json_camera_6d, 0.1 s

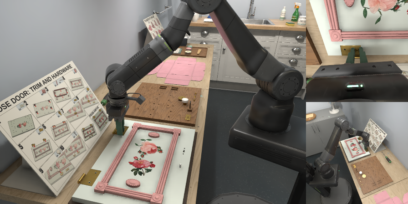R -125 110 926, 0 89 46, -17 45 -87, 14. Base. Camera 545, 0 -89 -46
{"arm": {"position": [-0.125, 0.110, 0.926], "rotation": [0.985, 0.077, -0.155, -0.173, 0.452, -0.875], "gripper": 0.014}, "base": [0.000, 0.000, 0.000]}

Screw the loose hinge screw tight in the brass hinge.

{"arm": {"position": [-0.125, 0.110, 0.925], "rotation": [0.977, 0.100, -0.190, -0.215, 0.448, -0.868], "gripper": 0.003}, "base": [0.000, 0.000, 0.000]}
